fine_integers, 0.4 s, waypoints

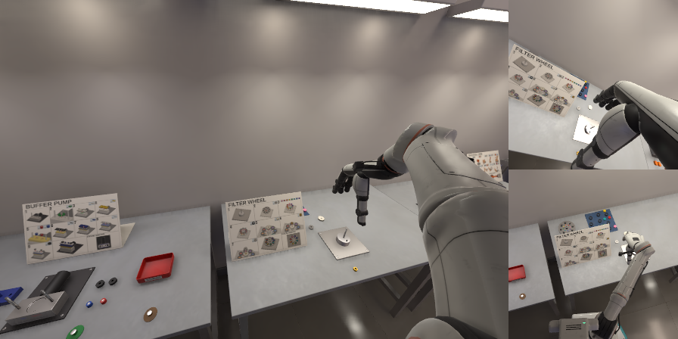R 494 -188 438, 0 0 -100, 100 0 0, 136, tips 21 -16 175, 30 148 177, 6 149 178, -18 150 173, -40 147 146. Base. Camera 33 152 818, 88 -2 -47, -3 -100 0
49445,-18759,43832,-22206,-22187,25,13630,2127,-1552,17526,2992,14846,17697,564,14917,17794,-1778,14971,17269,-3988,14702,14586,0,0,0

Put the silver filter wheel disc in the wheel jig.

49369,-18696,43883,-22222,-22203,15,13630,2119,-1548,17527,2995,14843,17699,560,14914,17796,-1782,14967,17270,-3990,14700,14588,3270,-5054,341
